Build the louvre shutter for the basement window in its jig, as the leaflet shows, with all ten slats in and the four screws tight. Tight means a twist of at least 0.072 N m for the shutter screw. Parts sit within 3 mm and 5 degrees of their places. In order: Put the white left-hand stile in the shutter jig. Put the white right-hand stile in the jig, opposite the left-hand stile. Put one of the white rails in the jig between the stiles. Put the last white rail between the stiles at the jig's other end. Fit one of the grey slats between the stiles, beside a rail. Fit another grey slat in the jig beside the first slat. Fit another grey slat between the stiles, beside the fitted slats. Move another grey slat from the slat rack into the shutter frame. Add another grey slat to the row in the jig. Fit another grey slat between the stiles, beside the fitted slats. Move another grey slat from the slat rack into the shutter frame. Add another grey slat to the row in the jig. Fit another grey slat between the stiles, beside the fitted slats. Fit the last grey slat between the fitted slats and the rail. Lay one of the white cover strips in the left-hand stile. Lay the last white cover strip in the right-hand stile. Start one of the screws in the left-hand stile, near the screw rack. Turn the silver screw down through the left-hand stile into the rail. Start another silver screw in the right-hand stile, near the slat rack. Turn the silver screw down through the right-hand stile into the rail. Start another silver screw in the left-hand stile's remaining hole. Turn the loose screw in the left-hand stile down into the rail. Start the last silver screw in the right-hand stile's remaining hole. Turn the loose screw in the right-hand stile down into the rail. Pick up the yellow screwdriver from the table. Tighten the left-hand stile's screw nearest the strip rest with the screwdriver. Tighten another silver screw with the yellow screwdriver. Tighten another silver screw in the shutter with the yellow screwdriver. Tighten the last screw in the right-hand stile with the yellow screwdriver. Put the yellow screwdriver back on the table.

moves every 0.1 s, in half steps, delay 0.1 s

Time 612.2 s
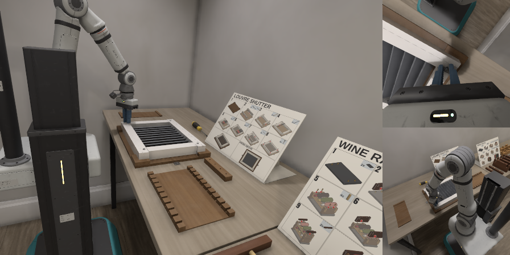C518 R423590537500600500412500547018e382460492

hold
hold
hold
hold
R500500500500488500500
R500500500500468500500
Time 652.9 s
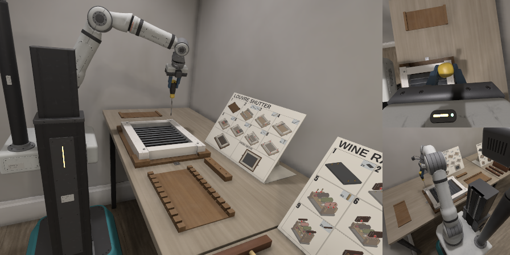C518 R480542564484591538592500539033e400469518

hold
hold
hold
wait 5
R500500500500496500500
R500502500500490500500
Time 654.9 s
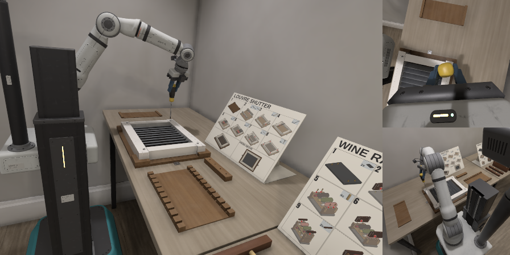C518 R479548564471590531572499570033e408474521

hold
hold
hold
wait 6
R500500498
hold
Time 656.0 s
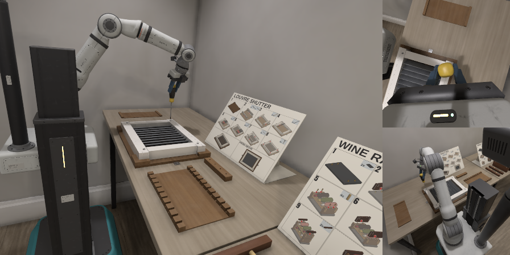C518 R479548564469590530568499574033e409474521

R500502498
hold
hold
R498500500
R500502500
hold
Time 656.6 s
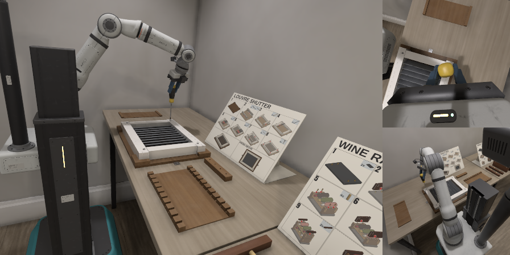C518 R479549564469590530568499574033e409474521

R500502500
hold
hold
R500502500
hold
R500502500
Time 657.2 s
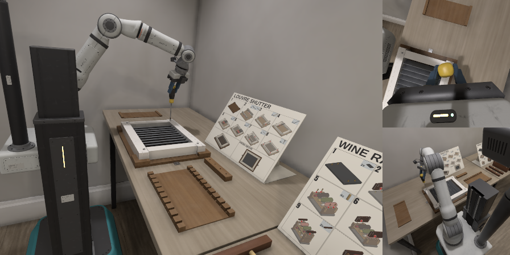C518 R479549564469590530568499574033e409474521

hold
R500502500
hold
R500502500
hold
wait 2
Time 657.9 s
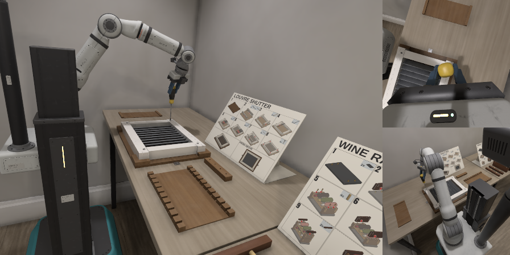C518 R479550564469590530568499574033e409475521

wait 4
R500502500
R500504500
R500506500
hold
R500508500
hold
hold
R500508500498504500500
R500508500498506500500
R500508500498508500500
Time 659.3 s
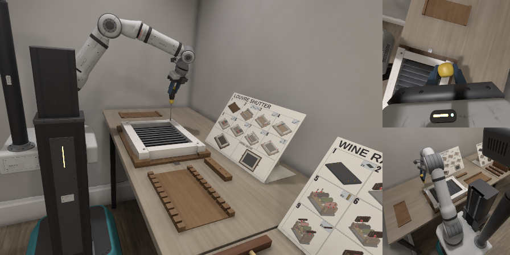C518 R479550564470590531569498572033e409475521

R500508500498508500500
R500508500498508500500
R500506500498506500500
R500508500498506500500
R500508500498508500500
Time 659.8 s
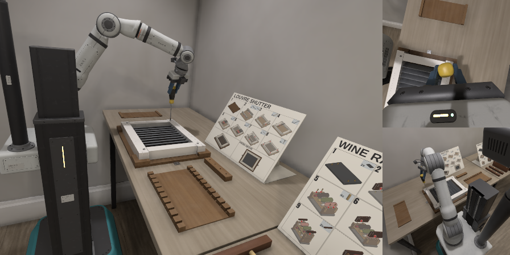C518 R479550564471590533573499568033e408474520

R498508500498508500500
R500508500498508500500
R500508502498508500500
R500508500498508500500
R500508500498508500500
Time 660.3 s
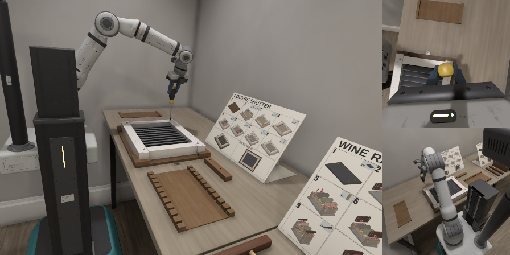C518 R479550564474590534578499563033e407473520

R500508500498506500500
R500508500498506500500
hold
hold
R500508500498502500500
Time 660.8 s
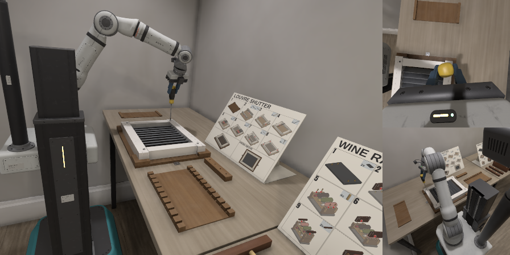C518 R479550564475590536580498560033e406473519

R500508500498504500500
hold
R500508500498506500500
R500508500498508500500
R500508500500508500500
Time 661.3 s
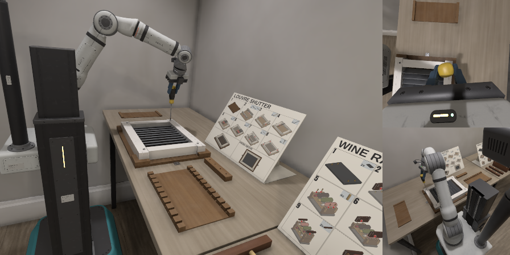C518 R479550564476590536582499557033e406472519

R500508500498508500500
R500508500498508500500
R500508500498508500500
R500508500498508500500
R500508500498508500500
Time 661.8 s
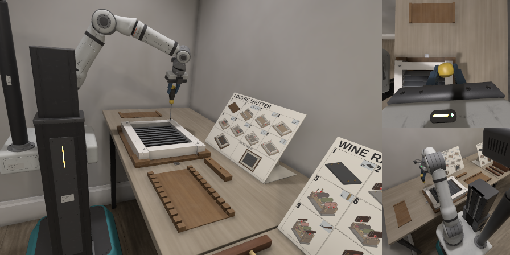C518 R479550564479590538586498552033e404471519

R500508500498508500500
R500508500498508500500
R500508500498508500500
R500508500498508500500
R500508500498508500500
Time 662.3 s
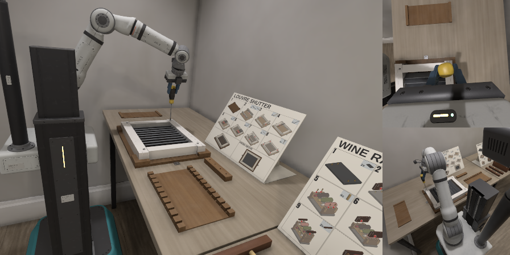C518 R479550564481590539589498546033e403471518

R500508500498508500500
R500508500498508500500
R500508500500506500500
R500510500500506500500
hold
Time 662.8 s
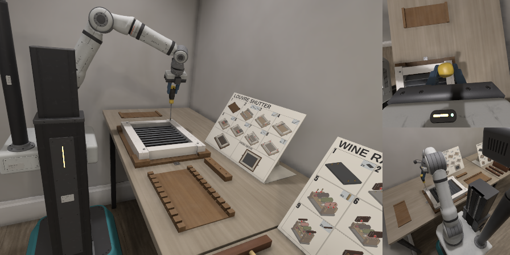C518 R479550564484590540591498541033e402470518

R500508502498504500500
hold
hold
R500508500498502500500
R500508500498504500500
hold
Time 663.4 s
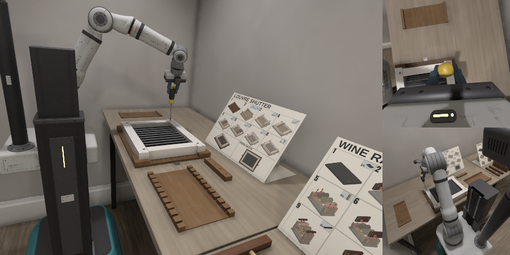C518 R479550564485590540592498539033e401470518

R500508500500504500500
hold
R500508500498504500500
R500508502498504500500
R500508500498506500500
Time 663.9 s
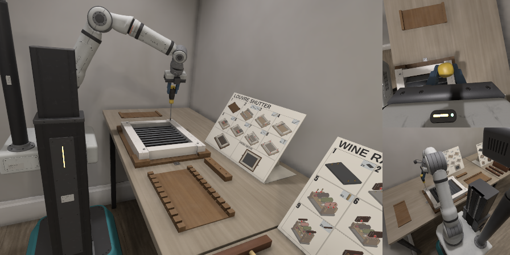C518 R479550564486590541593498536033e401469517

R500508500498506500500
R500508500498508500500
R500508500498508500500
R500508500498508500500
R502508500498508500500
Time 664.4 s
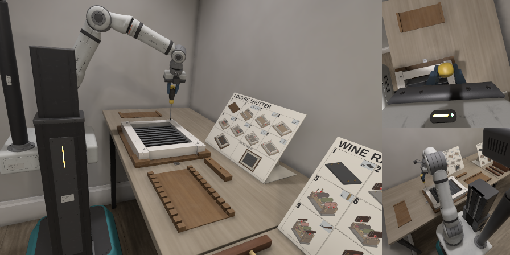C518 R479550564488590542595498531033e400469517

R502508500498508502500
R500508500498508500500
R500508500498508500500
R500508500498508500500
hold
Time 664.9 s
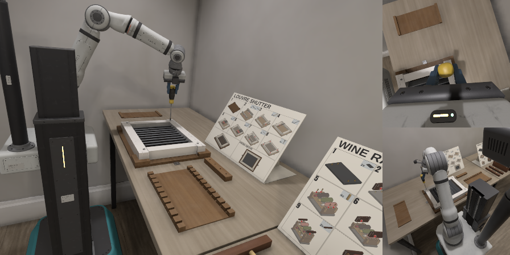C518 R479550564490590542597499525033e399468517

R500510500498504500500
hold
R500508500498504500500
hold
hold
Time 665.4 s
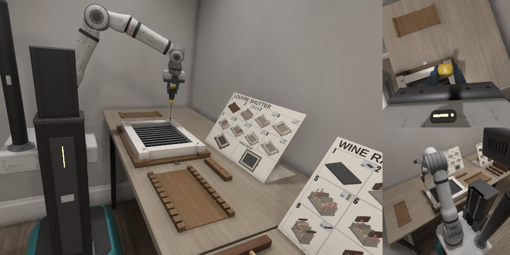C518 R479550564492590543598499522033e398468517

R500508500498504500500
hold
hold
R500508500498502500500
R500508500498504500500
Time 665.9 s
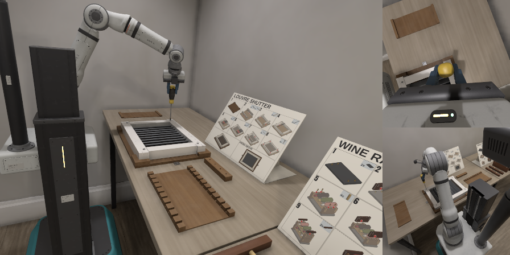C518 R479550564492590543598499520033e397468516

R500508500498504500500
R500510500498506500500
R500508500498508500500
R500508500498508500500
R500510502498506500500
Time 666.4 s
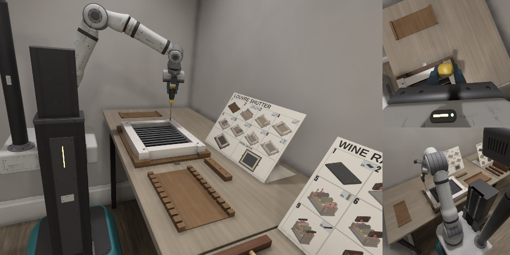C518 R479550564494590543599499517033e396467516

hold
hold
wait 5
R500508500500502500500
R500508500500504500500
R500508500498508500500
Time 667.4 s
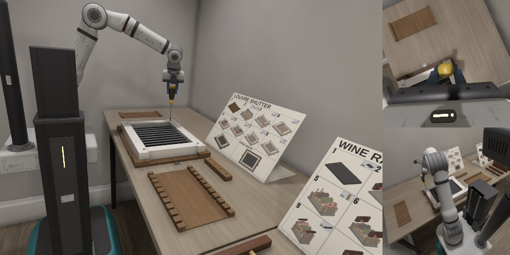C518 R479550564495590543599499513033e396467516

R500508502498508500500
R500508502498508500500
R502508500498508500500
R502508500498508500500
R500508500500508500500
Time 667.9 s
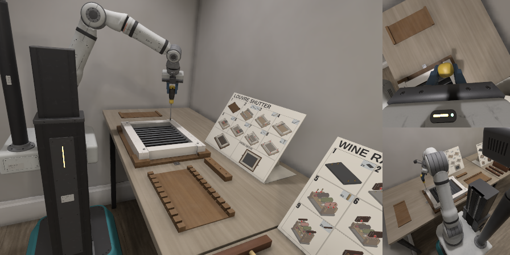C518 R479550564498590543600499508033e395466516

R500510500500508500500
R500508500498508500500
R502508502498510500500
R500510500498510500500
R500508500498508500500
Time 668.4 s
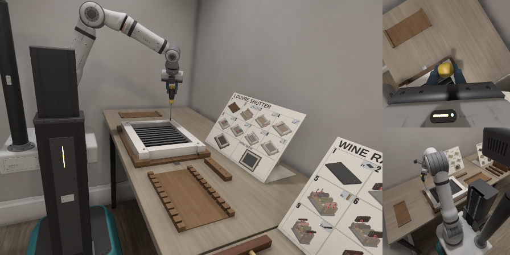C518 R479550564501590544600499501033e393466516

R500508500498508500500
R502508500498508500500
R500508500498508500500
R500510500498508500500
R500508500498508500500
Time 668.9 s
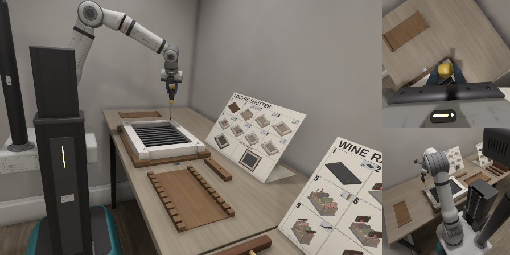C518 R479550564504590544600499494033e392465515

R502508500498508500500
R502508502498508502500
R500510500498508500500
R500508500498508500500
R500508500498508500500
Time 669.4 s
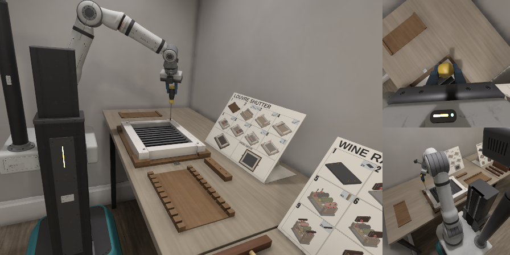C518 R479550563506590543599499488033e391465515

R500510500498510500500
R500510500498510500500
R500508500498508500500
R502508502498508500500
R500508500498508500500
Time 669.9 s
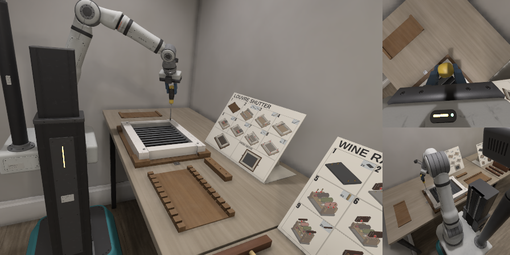C518 R479550563509590543598499481033e389464515

R500508500498508500500
hold
hold
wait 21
R500500502
R500498502
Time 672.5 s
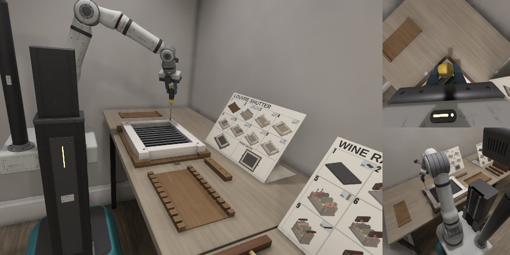C518 R479550563511590542597499477033e388464515

R500490502
R500482500
R500476500
R500476500
R500480500
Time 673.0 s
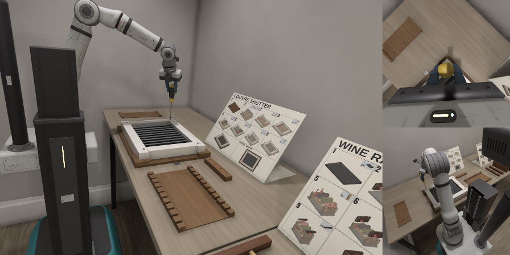C518 R479548564511591541597499477033e388464515

R500484500
R500486500
hold
hold
hold
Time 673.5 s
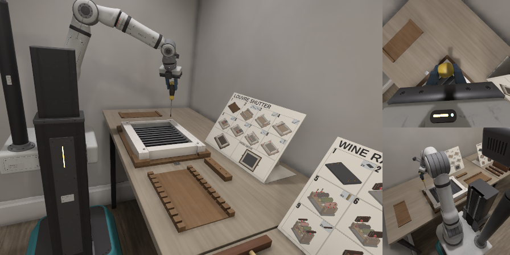C518 R479544564511590542597499476033e387463515

hold
hold
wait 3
R503488491500496500500
R509478480500492500500
R518478462500488500500
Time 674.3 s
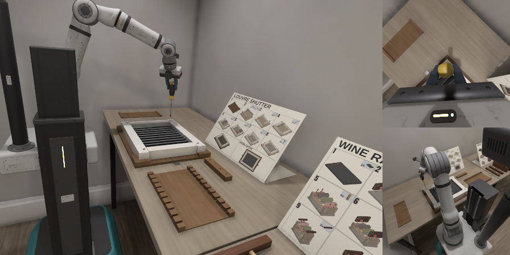C518 R479544563510590542597499477033e387464514

R525490449500484500500
R533498437500482500500
R538502430500480500500
R539502426500478500500
R539502426500478500500
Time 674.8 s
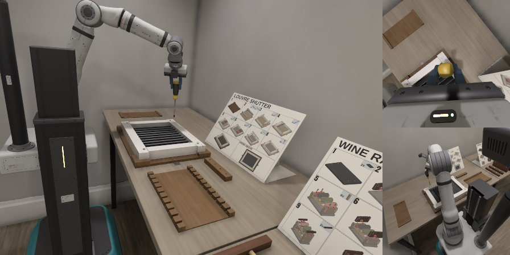C518 R485541551505590543599499490033e393466511

R539500426498478500500
R539498424498478500500
R539500424500480500500
R537502424500480500500
R537502426500478498500
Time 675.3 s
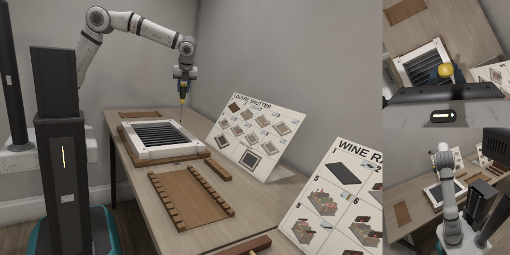C518 R496541530496590543599500511033e406471506

R539500426500478498500
R539500424500480500500
R539500424500480500500
R537500426500478500500
R535500427500478500500
